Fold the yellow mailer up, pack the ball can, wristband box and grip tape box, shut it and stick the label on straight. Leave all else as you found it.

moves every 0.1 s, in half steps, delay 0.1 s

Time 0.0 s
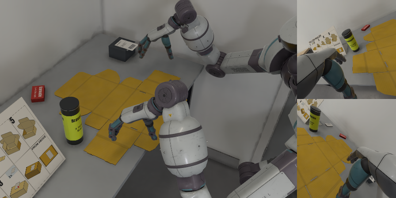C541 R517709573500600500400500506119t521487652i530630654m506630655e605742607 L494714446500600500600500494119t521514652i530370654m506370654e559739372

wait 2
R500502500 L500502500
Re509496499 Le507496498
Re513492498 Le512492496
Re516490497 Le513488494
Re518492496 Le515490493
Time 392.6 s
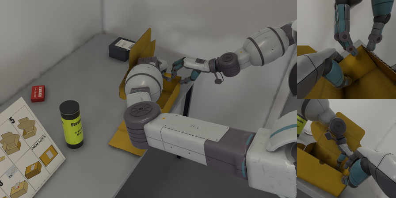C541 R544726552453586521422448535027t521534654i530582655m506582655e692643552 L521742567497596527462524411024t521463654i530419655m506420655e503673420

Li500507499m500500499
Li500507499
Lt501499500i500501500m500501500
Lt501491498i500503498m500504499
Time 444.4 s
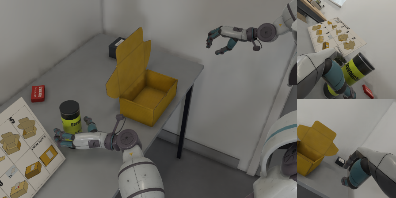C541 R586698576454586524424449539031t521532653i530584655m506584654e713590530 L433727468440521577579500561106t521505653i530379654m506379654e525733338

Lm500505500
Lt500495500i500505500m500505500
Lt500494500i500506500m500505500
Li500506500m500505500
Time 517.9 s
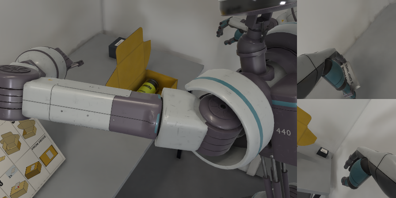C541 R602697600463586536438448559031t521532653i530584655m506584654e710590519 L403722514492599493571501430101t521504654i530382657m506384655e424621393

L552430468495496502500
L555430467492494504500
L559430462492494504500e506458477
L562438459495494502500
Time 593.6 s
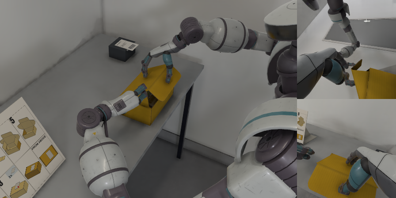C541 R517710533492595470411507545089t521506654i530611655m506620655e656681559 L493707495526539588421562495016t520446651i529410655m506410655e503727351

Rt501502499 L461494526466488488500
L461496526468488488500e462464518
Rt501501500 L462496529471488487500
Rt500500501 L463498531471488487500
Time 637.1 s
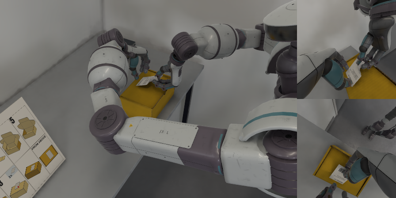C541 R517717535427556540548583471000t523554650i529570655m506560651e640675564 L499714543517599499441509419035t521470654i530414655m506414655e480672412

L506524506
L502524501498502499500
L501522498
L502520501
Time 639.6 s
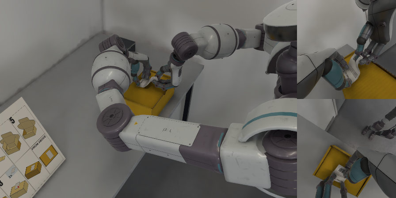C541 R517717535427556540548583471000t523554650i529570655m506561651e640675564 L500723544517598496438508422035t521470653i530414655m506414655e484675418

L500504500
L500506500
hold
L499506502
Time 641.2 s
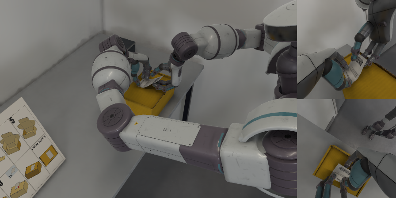C541 R517717535427556540548583471021t521532652i532574655m505573656e640675564 L500724544517598496438507422035t522470653i530414655m506414655e484675418

Ri499496499
Rt500501500m500499500 L500506500
Ri500497500
hold
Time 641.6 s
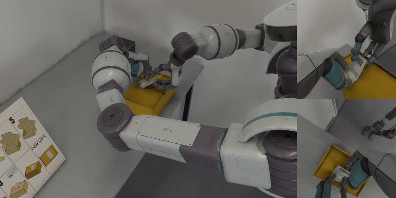C541 R517717535427556540548583471016t521534652i530570654m505571655e640675564 L500724544517598496438507422035t522470654i530414655m506414655e484675418

Lt498502500
hold
hold
L500508500501500503500
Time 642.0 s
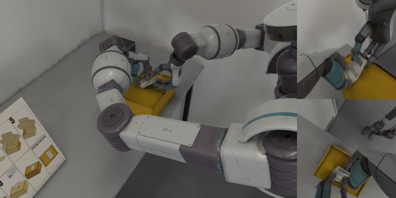C541 R517717535427556540548583471015t521534652i530569654m505570655e640675564 L501724544517598496438507422035t522470653i530414655m506414655e484675418

L500508500502500507500t497502500
L503508499504502508500
L503508499504502508500
R502502501 L502508501504500508500
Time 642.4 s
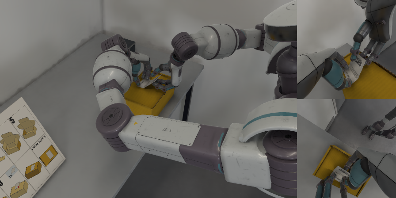C541 R517717535427556540548583471015t521534652i530569654m505570655e640675564 L501724544512599497437505423035t521470653i530414655m506414655e483675417

R504502499m500501499 L502508501504500508500
R506504496t499499501
R508504495m501502500 Lt499501500
R510504495t499499501m501502500 L497506501
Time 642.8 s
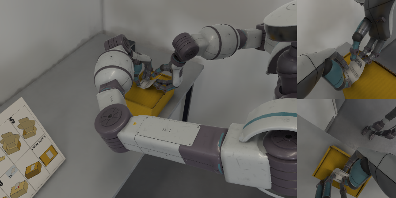C541 R518717535427556540548583471016t521533653i530568654m505571654e641675564 L501724544508600498437504423036t520470653i530414655m506414655e483674416

R511504493
R513504494
R515504495
R515504493
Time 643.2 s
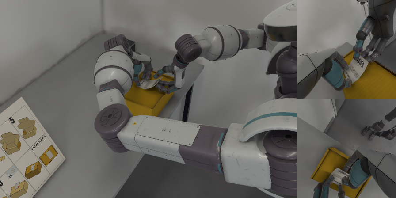C541 R521718533427556540548583472017t520533653i530568654m506573655e642674564 L501724544508600498437504423036t521470653i530414655m506414655e482674416

R516502491
R515498493
R515498495
R513498494
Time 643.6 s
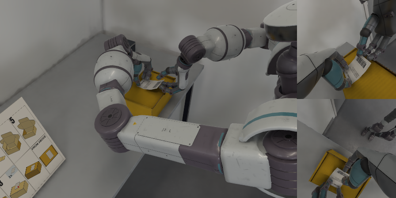C541 R524718531427556540548583472017t520533653i530568654m506573655e645673564 L501724544508600498437504423036t521470653i530414655m506414655e483674416

R511498493
R506498496
hold
Lt499500501
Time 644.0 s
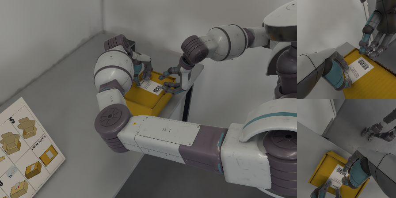C541 R526717530427556540548583471017t520533653i530568654m506573655e647671565 L501724544508600498437504423036t521470653i530414655m506414655e483674416

hold
hold
Lt499501500
R497502501
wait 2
R499502502
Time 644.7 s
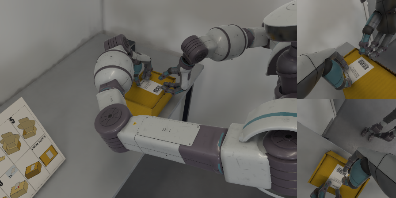C541 R526717530427556540548583471017t520533653i530568654m506573655e647672565 L501724544508600498437504423035t521470654i530414655m506414655e483674416

hold
Lt500501499
R504490512t501504500i500511501m500507500
R512470530t501500500i500515501m500510500
R518460545t501496500i500516501m500513500
R522468551t501491500i500513500m500512500
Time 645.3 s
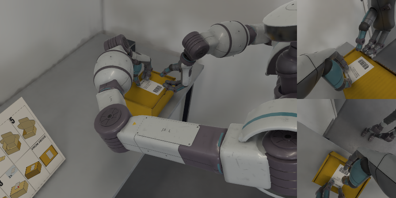C541 R528713534427556540548583471025t521534653i530580655m506580654e649668565 L501724544508600498437504423035t522470653i530414655m506414655e482674416

R522478557502498501500t501489500i500512500m500511500
R521484561t500489500i500511500m500511500 Lt499500501
R517488564503498503500t500488500i500511500m500511500
R514490567503498503500t500488500i500511500m500511500
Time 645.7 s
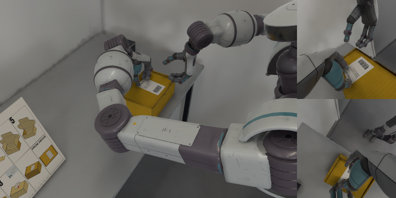C541 R532709547427555540548583473053t521522653i530595655m506595655e659657566 L501724544508600498437504423036t521470653i530414655m506414655e483674416

R513494569503498503500t500488500i500511500m500511500
R512496566501498503500t500489500i500511500m500511500
R512500566501496503500t500489500i500511500m500511500
R511504568503496503500t500489500i500511500m500511500
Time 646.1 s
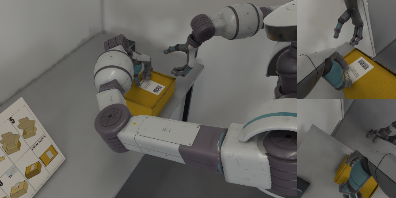C541 R535707561425553539547585475081t521507653i530609655m506609655e668647564 L501724544508600498437504423035t521470653i530414655m506414655e483674416

R510508567501498504500t500488500i500511500m500511500
R508510567501498504500t500489500i500510500m500511500
R508512567501498504500t500489499i500507500m500511500
R506516566502498505500t500492499i500508499m500509500
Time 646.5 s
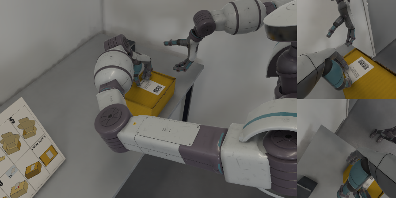C541 R537709575422550538545586477110t521492653i530623655m506623655e673640563 L501724544508600498437504423035t521470653i530414655m506414655e483674416

R504520565502498505500
R500526564501498504500
R499530566501498504500
R499532566501498504500
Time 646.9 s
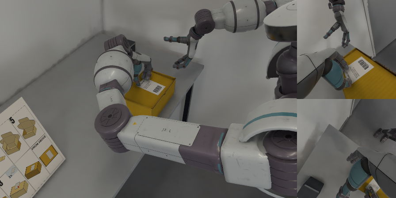C541 R538713589420547537542588478119t521487652i530628654m506630655e675638562 L501724544508600498437504423035t521470653i530414655m506414655e483674416

R499526551501498503500
R499514525
hold
hold
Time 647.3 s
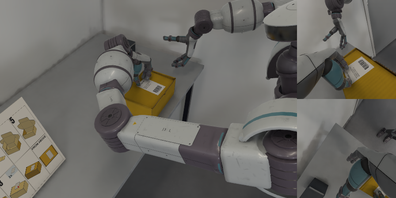C541 R537717598419546536540589479119t521486652i530628654m506630655e674639562 L501724545508600498437504423035t521470653i530414655m506414655e482674416

hold
hold
hold
L501506504504500499500
L504506508511500500500
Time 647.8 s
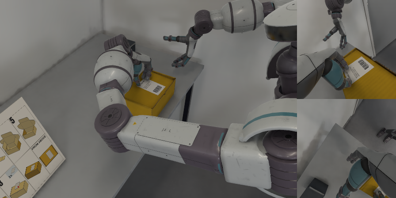C541 R537717597419546537541589479119t521486652i530628654m506630655e675639562 L501724545508600499437504423036t521470653i530414655m506414655e482674416

L503506510513500500500t499499500
L502506511513498498500
L503506514513498498500t499497499
L504506512513500498500
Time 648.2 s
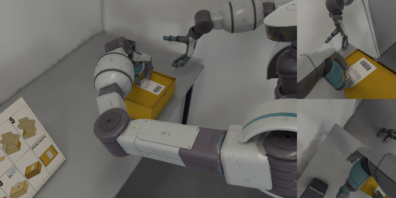C541 R537717597419546537541589479119t521486652i530628654m506630655e675639562 L501723547508599507438510422037t522472654i530414655m506414655e482676414

L504506512513500498500t498497499
L504506512513500498500t498497500
Lt498498500
hold
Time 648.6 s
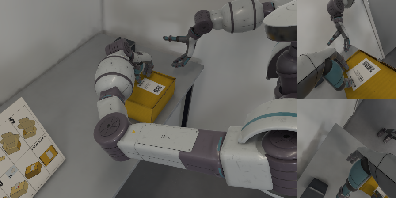C541 R537717597419546537541589479119t521486652i530628654m506630655e675639562 L502723549508599515438516423035t522469653i530414655m506414655e482679412

L501508503503500499500
hold
L501508504
L506506513503500499500t499500500
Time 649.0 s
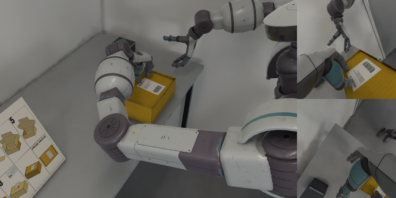C541 R537717597419546537541589479119t521486652i530628654m506630655e675639562 L502723549508598516438517423034t521469653i530414655m506414655e482680412

L513506522505500498500
L518506528506500496500
L518506528505500498500t499501501
L518506528505500498500
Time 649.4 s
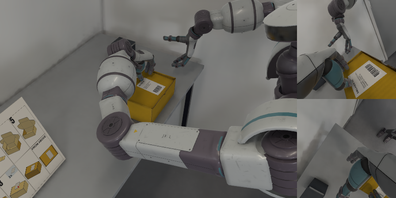C541 R537717597419546537541589479119t521486652i530628654m506630655e675639562 L505723554509598518439520424034t521469653i530414655m506414655e484681414

L519506524507500498500
L522508510508498496500
L524510492t501499500
L511510476506500496500
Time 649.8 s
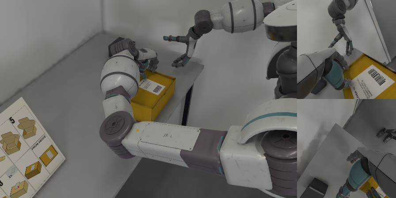C541 R537717597419546537541589479119t521486652i530628654m506630655e675639562 L509723557510597521440523424035t518470654i530414655m506414655e486682416

L496508469506500496500t504501500
L483508464506500496500
L481508465505500498500t503505500
L481508465505500498500
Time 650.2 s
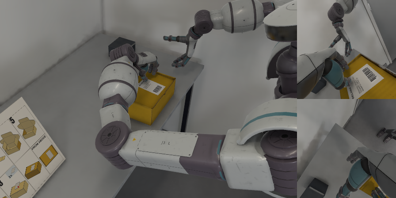C541 R538717597419546537540589479119t521486652i530628654m506630655e675639562 L508723551512596525440527425030t521465652i530414655m506414655e484685409

L483510466505500498500t501508501
L481510465503500497500t501509502
L483512464503500497500t500510502
L502514471503500497500t500512502
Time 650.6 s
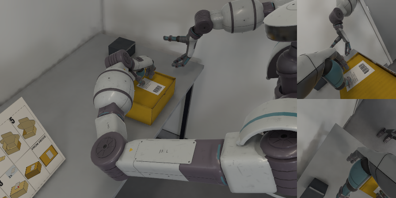C541 R538717597419545537540589479119t521486652i530628654m506630655e675639562 L504723544513595528440530426029t523464652i530414655m506414655e481688401

L519514482t500513502
L525512503t501515503
L522512521t503514503
L523512532t504512503
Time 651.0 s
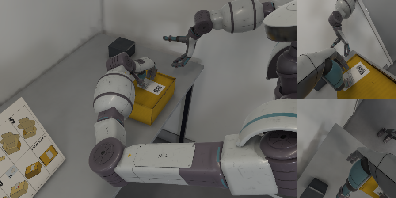C541 R537717597419546537541589479119t521486652i530628654m506630655e674639562 L507722542514595529441532426036t519471653i530414655m506414655e480690397

L521512535t505507501
R499504504499500502500 L521512537t505501501
L521510537t504496500
L521506535t502493500
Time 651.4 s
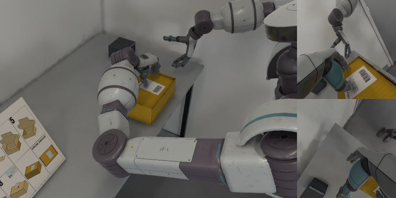C541 R537717597419545537540589479119t521486652i530628654m506630655e675639562 L511722548513595528441530425046t523481655i530414655m506414655e482688403

L521504531t500493499
L527504514t499493499
L528502493t498494499
L513504477t498496499
